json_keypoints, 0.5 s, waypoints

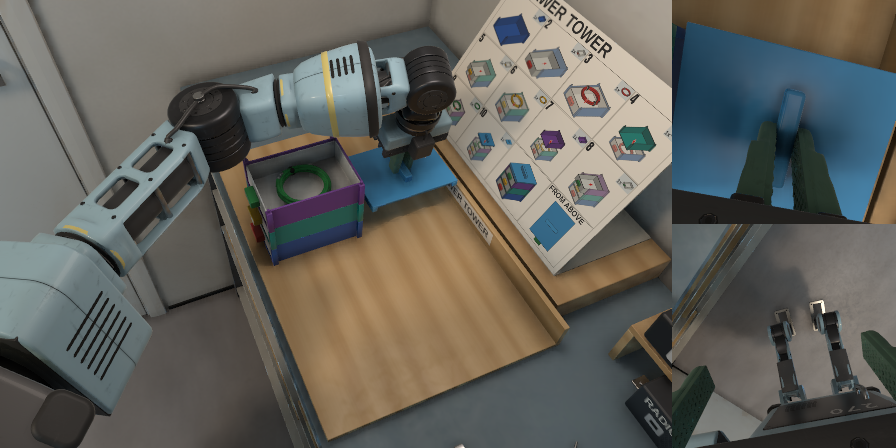R 364 33 1188, 0 0 -100, 0 -100 0, 110. L 400 740 937, -12 17 -98, 80 61 0, 13. Camera 466 34 1644, -15 61 -78, 97 25 0
{"right": {"points": [363.6, 33.4, 1308.1, 363.7, 98.4, 1188.1, 363.8, -31.6, 1188.1]}, "left": {"points": [415.0, 720.5, 1054.1, 413.3, 750.6, 936.7, 386.8, 730.4, 936.7]}}

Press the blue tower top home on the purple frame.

{"right": {"points": [363.5, 33.3, 1308.1, 363.7, 98.3, 1188.2, 363.7, -31.7, 1188.1]}, "left": {"points": [414.5, 721.1, 1090.5, 407.5, 747.2, 973.1, 391.6, 735.0, 973.1]}}
